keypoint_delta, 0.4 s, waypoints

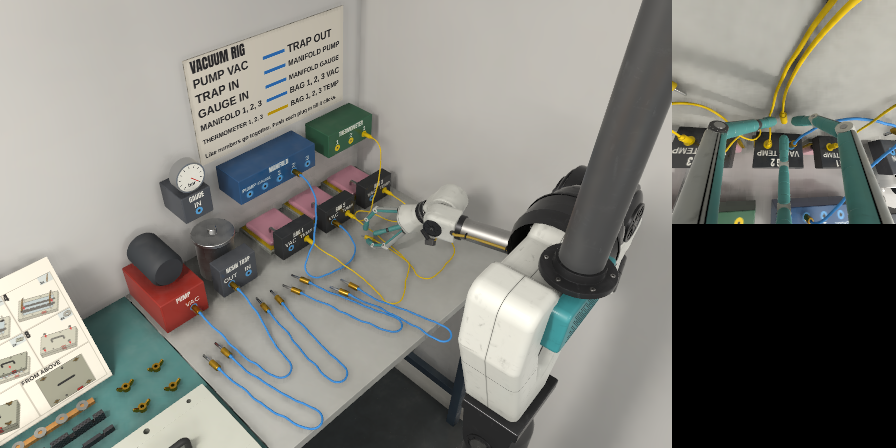R 96 1075 1238, -61 68 40, -76 -36 -54, 26, tips 0 -20 199, 17 10 200, -17 9 199. Base. Camera 1101, 0 64 77, 100 0 0

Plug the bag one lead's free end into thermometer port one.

R500501503498501497499501496t500500500i500500500m500500500 B500500500
